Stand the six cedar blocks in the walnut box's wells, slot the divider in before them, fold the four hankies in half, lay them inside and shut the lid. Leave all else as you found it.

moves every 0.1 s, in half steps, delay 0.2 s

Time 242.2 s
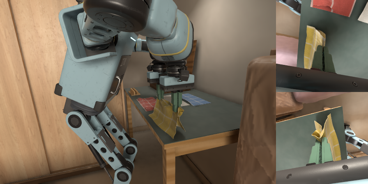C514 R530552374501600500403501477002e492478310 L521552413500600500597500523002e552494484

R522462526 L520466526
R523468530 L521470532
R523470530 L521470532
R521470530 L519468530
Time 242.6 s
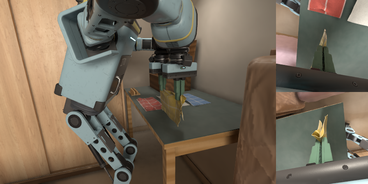C514 R533542378500600500403500477002e495472311 L525542417500600500597500523002e554489488

R523470534 L519468532
R522474550 L522474548
R520478566e562476550 L522480566
R520482576e565476556 L522482576
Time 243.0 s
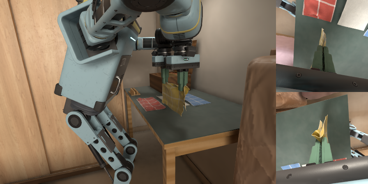C514 R538536385500600500403500477002e503469316 L529536424500600500597500523002e556485495

R521484578e563480560 L519482578
R519484578e559482561 L519482578
R521480576 L519480578
R519478578 L519482578
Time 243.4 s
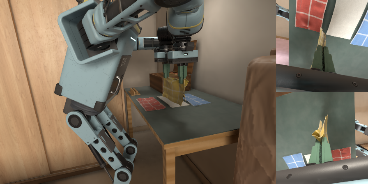C514 R543532401500600500403500477002e516464328 L533531440500600499597500523002e558484511

R519478578 L520482576
R519480578 L520482576
R521482578e536484571 L518482576e477486584
R522482574 L518480576e471482582
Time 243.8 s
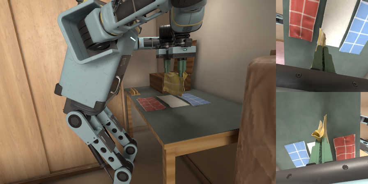C514 R547527418500600500403500477002e527461342 L538528457500600499597500523002e556482529

R522480572 L517480578
R520482572 L519480578
R520482576 L519480578
R520480576 L521480576
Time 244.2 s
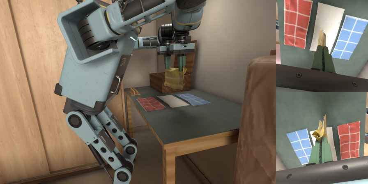C514 R551523434500600500403500477002e535457357 L541523473500600500597500523002e549479548

R520480572 L518480570
R514488543 L510488545
R505496514
L502500498
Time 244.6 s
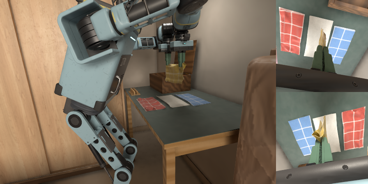C514 R556519449500600500403500477002e539457373 L545519489500600499597500523002e540478564

hold
hold
hold
hold
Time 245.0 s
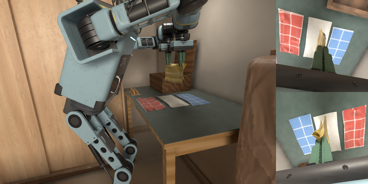C514 R556519450500600500403500477002e539457375 L546519489500600500597500523002e538478565

hold
hold
hold
hold
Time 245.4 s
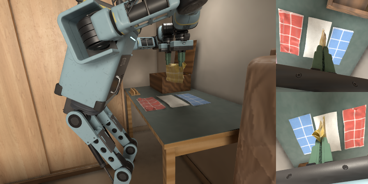C514 R556519450500600500403500477002e539457375 L546519489500600500597500523002e538478565

hold
hold
hold
hold
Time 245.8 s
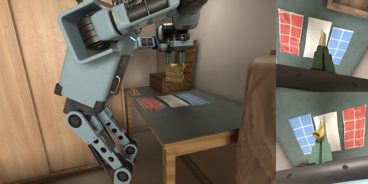C514 R556519450500600500403500477002e539457375 L546519489500600500597500523002e538478565

hold
R500500498
L502500498 B500500501
R500500496500502500500 L502500496500502500500 B500500503
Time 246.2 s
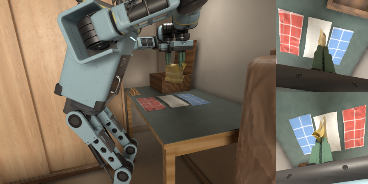C514 R556519450500600500403500477002e539457375 L546519489500600500597500523002e538478565

R500500496 L502500496 B500499504
R501500494500502500500 L502500496500502500500 B500499505
R501500494500502500500 L505500494500502500500 B500499506
R501500492500504500500 L505500494500504500500 B500498507
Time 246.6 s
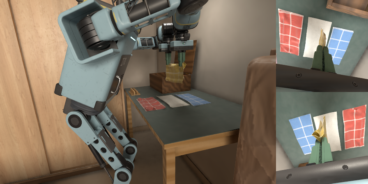C514 R556519450500600500403500477002e539457375 L546519489500600500597500523002e538478565

R501500492 L505500492 B500498508
R501500490500504500500 L505500490500504500500 B499498509
R501500490500504500500 L507500491500504500500 B499498510
R499500490500504500500 L507500493500504500500 B500498511
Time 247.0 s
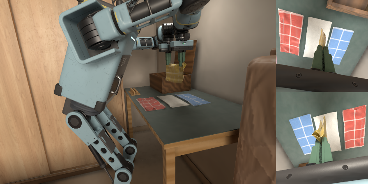C514 R556519450500600500403500477002e541457374 L546519489500600500597500523002e537478565

R502500488500504500500 L507500491500504500500 B500497512
R504500486500506500500 L510500489500506500500 B500497513
R502500484500506500500 L510500487500506500500 B500497513
R501500484500506500500 L508498487500506500500 B500497514
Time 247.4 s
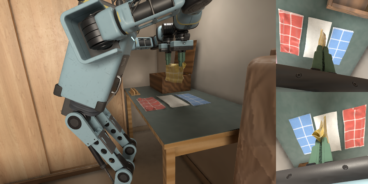C514 R556519450500600500403500477002e542457374 L546519490500600500597500523002e534479565

R500500486500506500500 L508500487500506500500 B499496515
R501500484500506500500 L511500486500506500500 B499496516
R501500482500506500500e495492485 L511500484500506500500 B499496517
R502500482500506500500 L511500484500508500500e514496482 B500496518
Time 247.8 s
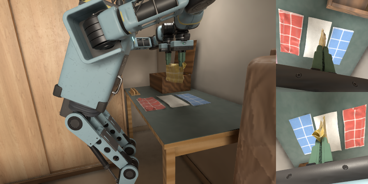C514 R556519450500600500403500477002e545456373 L546519489500600500597500523002e531479564

R500500482500508500500 L512500484500508500500e511492486 B500496519
R502498482500508500500 L512498482500508500500 B500496519
R501502480500508502500 L513502483500508500500 B499495519
R501500480500508500500 L513500483500508500500 B499495520
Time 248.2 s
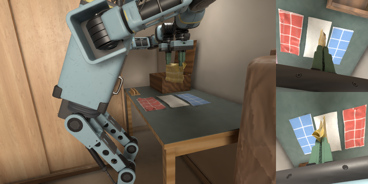C514 R556519450501600500403501477002e548455373 L546519489500600500597500523002e528478563

R502500478500508500500 L512500480500508500500 B500495521
R502500478500508500500 L514500481500508500500 B500495522
R503500478500510500500 L516500482500508500500 B499495522
R501500477500510500500 L514500482500510500500 B499495523
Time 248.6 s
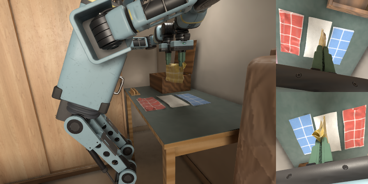C514 R556519449500600500403500477002e551455373 L546519489500600500597500523002e524478562

R500498477498510499500 L512500479501510498500 B500495523
R500500477498508499500 L514500480501510498500 B500495523
R503500475500508500500 L517500479500510500500 B499494524
R504500476500510500500 L517500479500510500500 B499494524
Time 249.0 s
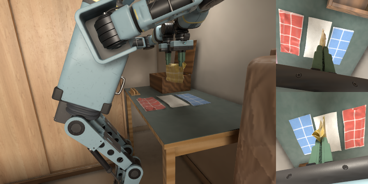C514 R556519449501600500403500477002e555455373 L546519489500600500597500522002e519478560

R500500474500510500500 L514500478500508500500 B499494525
R500500476500510500500 L514500478500510500500 B500495525
R502500477500510500500 L517500479498510499500 B500495525
R504500475500510500500 L517500479498510499500 B500494525
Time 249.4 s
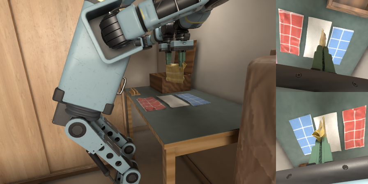C514 R556519449500600500403500477002e560455373 L546519489500600500597500523002e514478558

R502500474500510500500 L516500479500510500500 B499494525
R501500473500510500500 L515500476500510500500 B499494525
R501500473500510500500 L516500477500510500500 B499494526
R501500475500510500500 L516500477500510500500 B499494526
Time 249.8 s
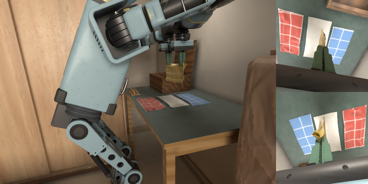C514 R556519449501600500403501477002e565455373 L546519489500600500597500523002e510478556

R502500473500510500500 L516500477500510500500 B500494526
R502500475499510502500 L517500478500510500500 B500494525
R502500475500512500500 L517500478500510500500 B499494525
R503500475500512500500 L515500479500510500500 B499494525
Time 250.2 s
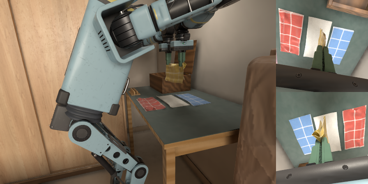C514 R556519449500600500403501477002e569455374 L546519489500600500597500523002e505478553

R502500474500510500500e496494475 L514500478501510498500e516492482 B500494525
R501500476500508500500 L516500479501510498500 B500495525
R501500476500510500500 L516500480500510500500 B499495525
R502500476500510500500 L515500479499510502500 B499494524
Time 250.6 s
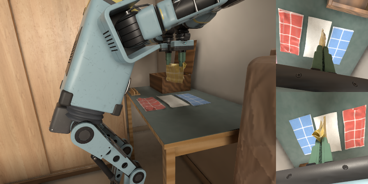C514 R556519449500600500403500477002e574455375 L546519489500600500597500523002e501478550

R501500474500510500500 L514500478500510500500 B499494524
R501500474500510500500 L514500478500510500500 B500495524
R502500477500508500500 L516500480500510500500 B500495523
R502500480499508499500 L515500481500508500500 B500495522
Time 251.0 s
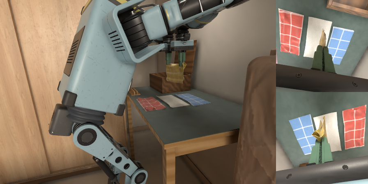C514 R556519449500600501403500478002e579455376 L546519489500600500597500522002e497477546

R501500479497508500500 L514500480500508500500 B499495522
R500500477500510500500 L513500482500508500500 B499495522
R501500477500510500500 L513500482499508499500 B499495521
R502500479500508500500 L514500482499508499500 B500495521
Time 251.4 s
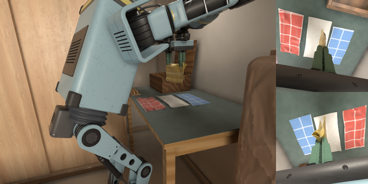C514 R556519449500600500403500477002e583455378 L546519489499600500597501523002e493477543

R501500480500508500500 L512500484500508500500 B500495520
R503500482500508500500 L513500484500508500500 B500495519
R502500480500506500500 L512500483502508499500 B499496518
R501500482500506500500 L510500484502508499500 B499496518
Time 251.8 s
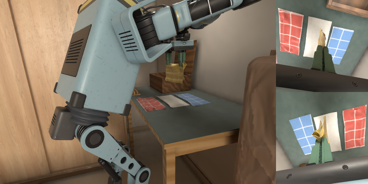C514 R556519449501600500403501478002e587456379 L546519489500600499597500523002e490477541

R500500484500508500500 L509500485500508500500 B499496517
R501500484498506501500 L510500487500506500500 B500496516
R502500483498506501500 L510500487500506500500 B500497516
R502500486500506500500 L509500486500506500500 B500497515
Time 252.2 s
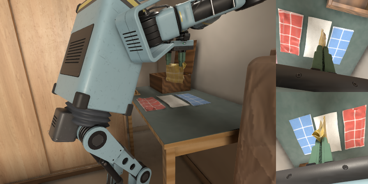C514 R556519449500600500403500477002e590456380 L546519489500600500597500522002e488477538

R501500487500506500500e497494485 L508500487500504500500 B500497514
R500500486500504500500 L508500490500504500500 B500497513
R501500487500504500500 L508500490500506500500 B499497512
R502500489500504500500 L508500490 B499497511
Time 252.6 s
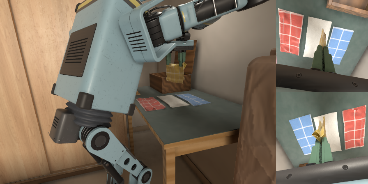C514 R556519449500600500403500477002e592456382 L546519489500600500597500523002e486477535

R501500490500504500500 L506500491500504500500 B500498510
R501500490500504500500 L506500491500504500500 B500498509
R500500493500504500500 L506500494500504500500 B500498508
R500500493 L504500495 B500498507
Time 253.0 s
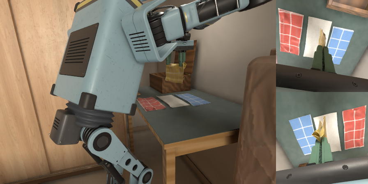C514 R556519449500600500403500477002e594457383 L546519489500600500597500523002e484477533

R500500493500502500500 L504500495500502500500 B500499506
R500500496500502500500 L504500495500502500500 B500499505
R501500497500502500500 B500499504
R501500497500502500500 L502500499 B500499503
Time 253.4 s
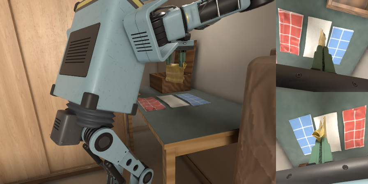C514 R556519449500600500403500477002e596457383 L546519489500600500597500523002e484477532

R501500497 L501500497500502500500 B500499503
L501500497
hold
hold
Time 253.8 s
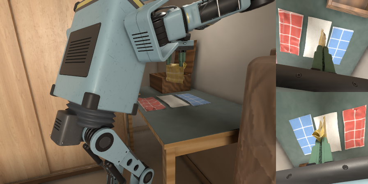C514 R556519449500600500403500477002e596457384 L546519489500600500597500523002e483477532

hold
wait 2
R512486528500500496500 L513486527501500495500
R525472555502500492500 L525474555502500492500
R530464568503500489500 L530468568501498490500
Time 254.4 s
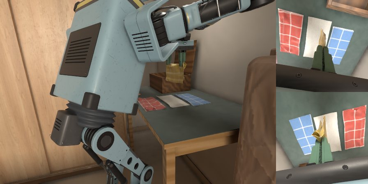C514 R556519450500600500403500477002e596457384 L547519489500600500597500522002e483477532

R529464566503500489500 L531468565503498489500
R528462567503500489500e487468549 L531466561505500488500
R526464568503500489500 L530468563503500489500
R518476575503498489500 L522480573501500490500
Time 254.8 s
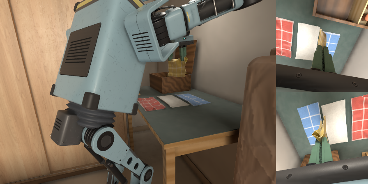C514 R563511464507600501403508477002e595453394 L553512503508600502597492523002e481474534

R511490582504498491500 L514492582502500492500
R507496587504500491500 L508496586504500491500
R507496587502500492500 L506496585504500491500e475494521
R507498584502500492500 L506496585502500492500
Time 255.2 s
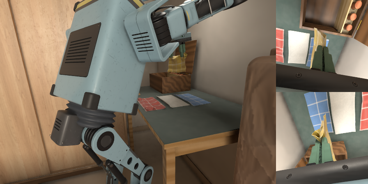C514 R566507480515599503404515477002e592448407 L557508519514599503596486523002e478472536

R508500581504500491500e470496568 L507496587501498490500
R508500581504500491500e466496569 L507496587501498490500
R505500583502500492500e463500568 L505496583502500492500
R498500580 L500498579
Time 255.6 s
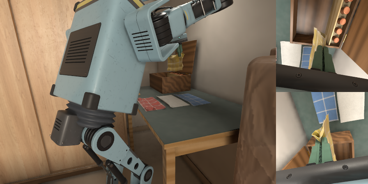C514 R568506498521598505405521477002e586448423 L559507538521598505595479523002e473472540

R493498578502500496500 L494496573502500496500
R491500575 L490498571
R491500575 L489498572
R491498575 L488498574
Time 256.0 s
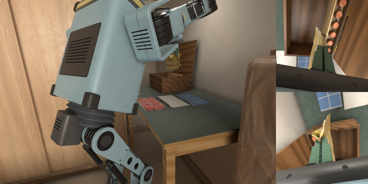C514 R567507515524597505406524477002e578449437 L558506554524597505594476522002e471472542

R490500573 L490500573
R489500572502500496500 L490500573501500497500
R492502565 L491500568
R496510541 L493508543
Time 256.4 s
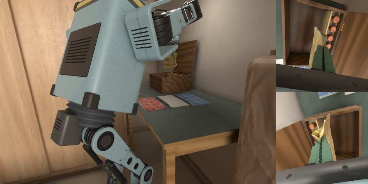C514 R565506531524597505406524478002e567453451 L556506570524597505594475523002e472471541

R502520515 L499516514503500498500
R505522501501500497500 L504524502502500496500
R502520499502500496500 L504524500
R500514500
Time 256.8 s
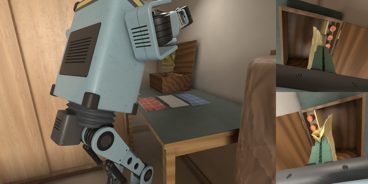C514 R564509539525597506406526478002e558457459 L555509578526596506594473522002e473471540

L500504500
R500500500
hold
hold
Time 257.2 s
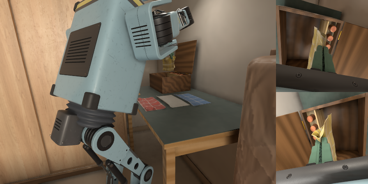C514 R565511539527596507406528478002e559458458 L555511578527596506594473522002e472473541

hold
hold
hold
hold
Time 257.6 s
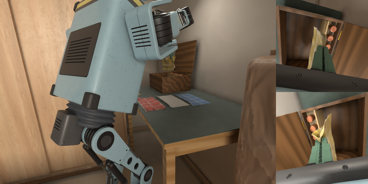C514 R564511539527596507406527478002e559458458 L555511578527596506594473522002e472473541

hold
hold
hold
R504526502499500498500 L504526502501500497500
R506552503500500496500 L507554505502500496500
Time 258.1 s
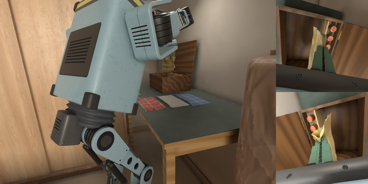C514 R564511539527596507406527478002e559458458 L555511578527596506594473522002e472473541

R507566505501500495500 L510568506501500495500
R510560506 L512560505501500495500e494528506
R512550505501500495500 L511552503501500495500
R512542505501500495500 L510544501501500495500
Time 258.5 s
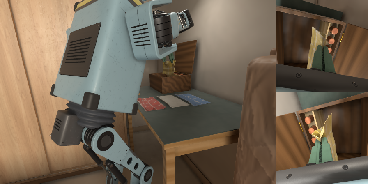C514 R565520539529595507407530478002e560462459 L556521578529596507593470522002e471479542

R509538504501500495500 L511540503501500495500
R510540501501500495500 L511540503501500495500
R511538503503498494500 L513538502500500493500
R514538504503500494500 L511536503500500493500
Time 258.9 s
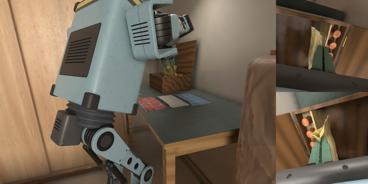C514 R568530540532594508408533478002e560468460 L559531579532594508592467522002e471484542

R513540502500500493500 L509538504501500495500
R511538503 L508540502501500495500
R501534502 L504536500501500497500
R492528498501500502500 L494530497501500502500
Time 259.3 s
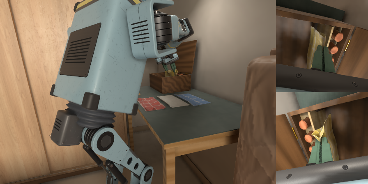C514 R571539541537593509410538478002e560472461 L561539580536593508590463521002e471489542

R481526495500500507500 L483526494500500507500
R475528494497500511500 L475526496498500513500
R473528493496500514500 L472528496496500514500
R471528494496500514500 L470528492495500515500
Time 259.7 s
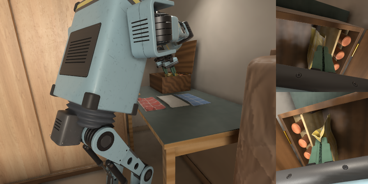C514 R569545540535593509409536478002e560476461 L560546579535593509591464521002e470492542

R473526493496500514500 L470526492496500514500
R472526491496500514500 L471526494496500514500
R472526491496500514500 L472526496496500514500
R471526494496500514500 L474524495496500514500
